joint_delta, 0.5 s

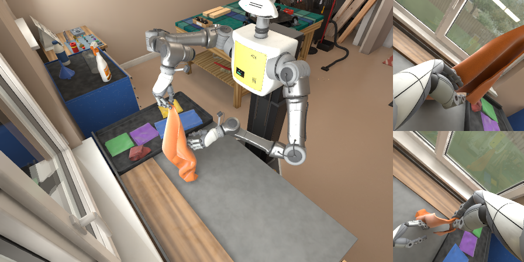R joints 91 42 -61 113 77 -96 82, 602 -13 412, -21 -2 -98, 97 9 -21, 0, tips 17 44 135, 26 59 137, 6 57 135, -11 51 132. L joints 14 32 -57 121 -37 -53 148, 547 27 182, 52 -80 -29, -84 -54 0, 22, tips 15 -32 134, 25 -70 136, 6 -69 135, -11 -70 131. Torso joints 763. Base. Camera 943 739 1061, -37 -59 -72, -81 59 -7

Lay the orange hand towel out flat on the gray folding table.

R501500501500501500500500t503526489i495482492m500493497r500501500 L520425498427472503505499t500500500i500500500m500500501 T499 B500500500
